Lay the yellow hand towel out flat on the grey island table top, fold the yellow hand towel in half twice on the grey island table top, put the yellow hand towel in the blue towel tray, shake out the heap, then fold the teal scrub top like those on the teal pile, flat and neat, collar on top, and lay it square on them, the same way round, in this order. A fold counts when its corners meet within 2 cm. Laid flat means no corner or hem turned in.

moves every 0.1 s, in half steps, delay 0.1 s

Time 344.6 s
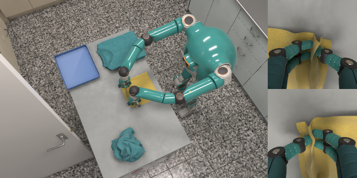C566 R479944455499600499591501542000t500491643i512507645m488509645e520880517 L496944419499600500410499457001t500511644i512493644m488492644e570883404

hold
Rm500488495
R500504500 L500504500
R500498500 L501498499
R499492501 L501492499
R499488501 L500486500
R500486500 L501484501
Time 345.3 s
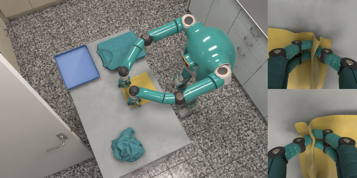C566 R478942455499600499591501542000t500491643i512507645m488508645e520879517 L496942419500600500410500457001t500511644i512493644m488492644e570882403

R500488500 L501486501
R504484501499498501500 L501484501499500501500
R509480502499498504500 L506480503499500504500
R510478504497500506500 L512476505497500506500
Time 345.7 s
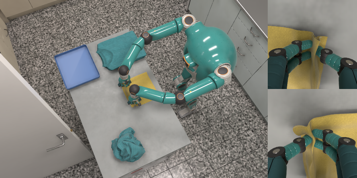C566 R479938455498600499590503543000t500492643i512507645m488508645e519877520 L497938419498600499410498457001t500511644i512493644m488492644e570880401

R512478505497500506500i500489495 L514478505497500506500
R510476507497498506500 L512478505497500506500
R509476505497498506500 L510478504497500506500
R507484504 L507484504
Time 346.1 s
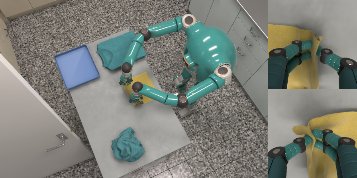C566 R481933456493600497590508544000t500492643i512507645m488508645e517874526 L499933420493600497410492457001t500511644i512493644m488492644e573878396

L504494501499500501500
hold
hold
hold
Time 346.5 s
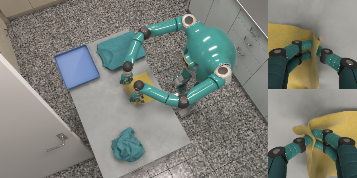C566 R482932456492600497590508543000t500492643i512507645m488508645e517874526 L500932420492600496410491457001t500511644i512493644m488492644e574877395

hold
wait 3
R512498505498500509500 L512498505497500506500
R525494512495500514500 L523494510494500513500
R530490514491500516500 L530490511492500517500
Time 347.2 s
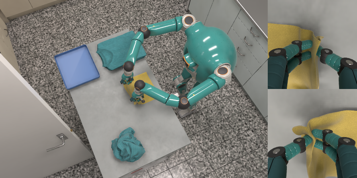C566 R484931457487599495589514543000t500492643i512507645m488508645e516873531 L502931421488599494411486457001t500511644i512493644m488492644e576878391

R530488514491500516500 L530490511494500516500t500485493
R529488513492500515500 L527492511492500515500
R527490511492500515500 L526492510492500515500
R528490514492502515500 L527490511494500516500i500510496
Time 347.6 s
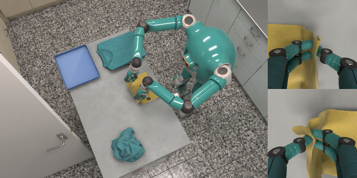C566 R490929460475596488586527542000t500492643i512507645m488508645e515872541 L508929424476596488413473458001t500511644i512493644m488492644e581877385

R528492514494502516500i500490496 L528492514494500516500m500510496
R523500510494500516500 L525502512492500515500
R520510507494500513500 L522512509494500513500
R517516508494500513500 L519516506494500513500
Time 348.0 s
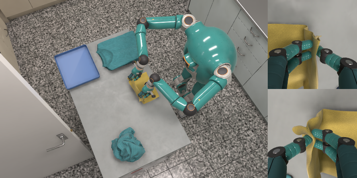C566 R495928462464592483583539540000t500492643i512506645m488508645e515872546 L513929426465592483417461460001t500511644i512493644m488493644e584878381

R516516509494500513500 L519516506494500513500
R518516510494500513500 L520516507494500513500
R519514509494500513500 L519514506494500513500
R512508505 L510508504
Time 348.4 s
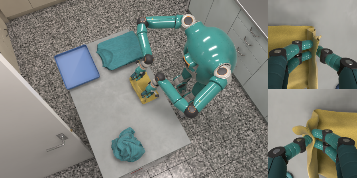C566 R499931464455587479578550537000t500492643i512506645m488508645e515874550 L517932428456587479421451462001t500511644i512493644m488493644e586881379

L504502501
hold
hold
hold
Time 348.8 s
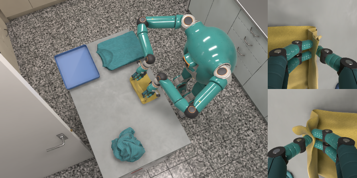C566 R499932464455587479578550537000t500492643i512506645m488508645e515875550 L517932428455587478422450462001t500511644i512493644m488493644e586881379

R501502501
R507506504499500504500 L507506504497500503500
R515510508496500507500 L516510506496500507500
R518512510496500507500 L520512510496500510500
R518510510498500509500 L519510509496500510500
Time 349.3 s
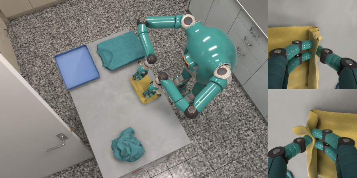C566 R502933465451584477576554536000t500492643i512506645m488508645e515876552 L520934429451584477424446464001t500511644i512493644m488493644e587882379

R518512510496500510500 L516512509496500507500
R520514510495500509500 L517512508496500507500
R520514510496500507500 L519512509496500507500
R519512509496500507500 L519512509495500509500
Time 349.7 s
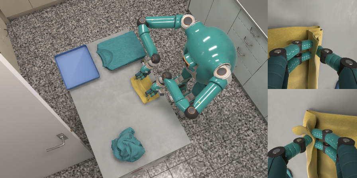C566 R506936467446580474572560535000t500492643i512506645m488508645e516879553 L523936431447581474427441465001t500511644i512493644m488493644e587885379

R519512509498500509500e500508503 L520512510495500509500
R519512509498500509500 L520514510496500507500
R519512509495500509500 L519512509498500509500
R519512509496500507500 L517510508498500509500
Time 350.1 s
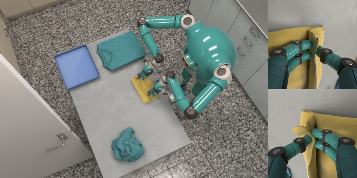C566 R509938469442576472569565533000t500492643i512506645m488508645e516881553 L527938433442577472431436467001t500511644i512493644m488493644e587887380

R512508505499500504500 L512506505497500506500
hold
R500500500
hold
hold
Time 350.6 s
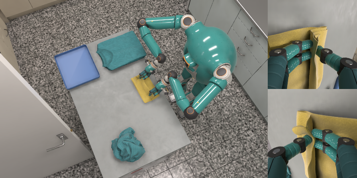C566 R511939470440574471567567532000t500492643i512506645m488508645e516883554 L529939434440574471433433468001t500511644i512493644m488493644e588890380

hold
hold
R499498499
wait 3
R501498501t500510496i500493497m500492497 L501498501t500486493i500508497m500509497
R501496501t500508497i500494498m500493498 L503498500t500487494m500508497
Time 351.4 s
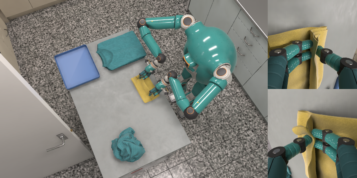C566 R511939470440574472567567533000t500492643i512506645m488508645e516883554 L529939434440574471433433468001t500511644i512493644m488493644e588890380

R500496500499500501500t500505499i500497499m500496499 L503496500t500491496i500504499m500505499
R500496500t500497501i500504501m500502500 Lt500500499i500496501m500496501
Rt500491502i500509501m500508501 L503496500t500506501i500491502m500491502
R500496500t500492502i500507501m500506501 L503496500t500507501i500491502m500491502
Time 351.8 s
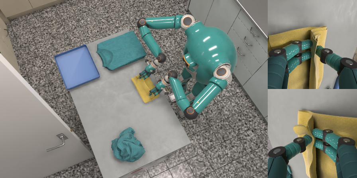C566 R511938470439574471567567532004t500489644i512510646m488510646e516883554 L529938434440574471433433468005t500512644i512490645m488490645e588889380

Rt500489501i500510501m500510501 L503496500t500510501i500489501m500490501
R501496501501500499500t500495500i500505500m500505500 L503496500t500505501i500494501m500495501
R510496504503500494500t500495500i500506500m500506500 L509496502501500496500t500504500i500495500m500495500
R516496506502502491500t500497500 L514496505502502491500t500502500i500497500
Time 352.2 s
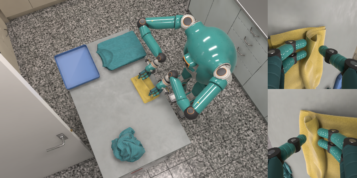C566 R512937470440575472568566533021t500480645i512518646m488519647e516882554 L530938434441575471432434468023t500521645i512481647m488481647e588889380

R519496509504502490500i500503500m500503500 L517496508505504488500t500502500e501486496
R519498509505502488500t500498500i500502500m500502500 L517496508505502488500t500502500i500498500m500498500
R520498507505502488500 L517496508505502488500
R519498506504504490500t500498500i500502500m500502500 L516498509505502488500t500502500m500498500
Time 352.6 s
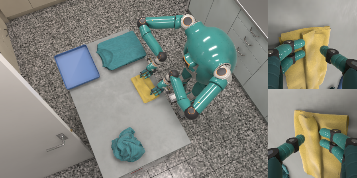C566 R516937472446581475573559534027t500477645i512521646m488522647e516881554 L534937436447581475426441467028t500523645i512478647m488478646e588887379

R519496506504504490500 L515496508505502491500i500499500
R517496508505502491500e498488496 L515496508505502491500
R512498505504500493500 L510498504
hold
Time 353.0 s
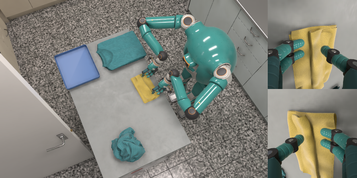C566 R520936473451584478577554534030t500476646i512523647m488523647e516879553 L537936437451584479423446466030t500524645i512477647m488477647e588886378

hold
hold
R494482503505500491500t500496500i500504500m500504500 L500484494504500487500t500504500i500495500m500496500
R492466506510500480500 L500466492509500475500
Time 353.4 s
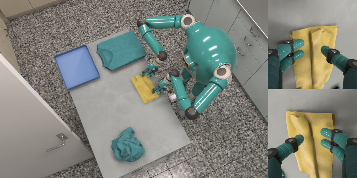C566 R520935474453586480579551535031t500475646i512524647m488524647e516878553 L538935437454586479421450465032t500525645i512476647m488476647e588885378

R492458506512502475500t500488500i500512500m500512500 L500456492511500473500t500512500i500488500m500488500
R495464506512498475500t500497500i500504500m500504500 L501462493510504477500t500504500i500497500m500496500
R493474505512486487500t500491500i500510500m500510500 L497472492501514482500t500509500i500491500m500490500
R492482503514476499500t500497500i500503500m500503500 L493482493491524489500t500503500i500496500m500496500
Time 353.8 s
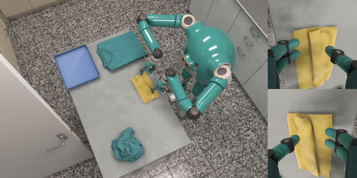C566 R518927475468594486584535542047t500467646i512532647m488532647e515871555 L538927435469594486412466467048t500533645i512468647m488468647e589878377

R492488503514470505500t500491500i500509500m500509500 L494490495487530494500t500509500i500491500m500491500
R492490500513468506500t500497500i500503500m500503500 L493490493486532495500t500503500i500497500m500497500
R492490500516468506500t500492500i500508500m500508500 L493492493484532494500t500508500i500492500m500492500
R492490500516468506500t500497500i500504500m500504500 L493492493485532492500t500503500i500496500m500496500
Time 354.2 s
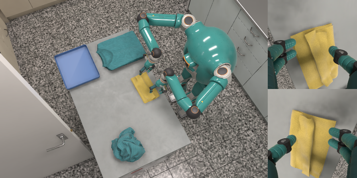C566 R516925475467594489570532563061t500460646i512538647m488539647e515868554 L536925434470594483406468492062t500540645i512461647m488461647e588875377

R492488500513468506500t500492500i500508500m500508500 L493490493487532494500t500508500i500492500m500492500
R490488502513468506500t500496500i500504500m500504500 L494490492486532495500t500504500i500496500m500496500
R493490502516468506500t500493500i500507500m500507500e501478496 L495490493484532494500t500507500i500493500m500493500
R493490502516468506500t500496500i500504500m500504500 L494490495485532492500t500504500i500496500m500496500
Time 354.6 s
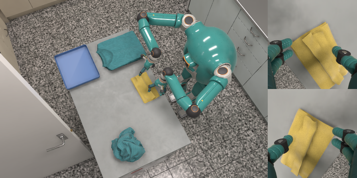C566 R515923476465593491551527581075t500453646i512545647m488545647e516865553 L535923432470593480405474518075t500547646i512454647m488454647e587871378

R492490500514468505500t500493500i500507500m500507500 L494490495487532494500t500506500i500494500m500494500
R490490502514470505500t500496500i500504500m500504500 L494490495487532494500
R490488502513470506500t500494500i500506500m500506500 L493488493486532495500t500506500i500494500m500494500
R492488503513468506500t500497500i500503500m500503500 L494488492486530495500t500503500i500497500m500497500
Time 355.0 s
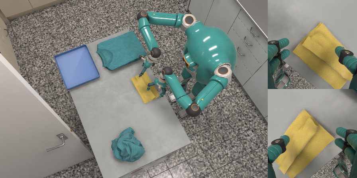C566 R513921476463593492532521592086t500448646i512551647m488551647e516862553 L534921431470593478410481540086t500552646i512449647m488449647e587869378

R490490502513468506500t500494500i500506500m500506500 L493488493486530495500t500506500i500494500m500494500
R492490500516468506500t500497500i500503500m500503500 L493490493485532492500t500503500i500497500m500497500
R492490500516468506500t500494500i500506500m500506500 L493492493485532492500t500506500i500494500m500494500
R492488500514468505500t500497500i500503500m500503500 L493490493487532494500t500503500i500497500m500497500
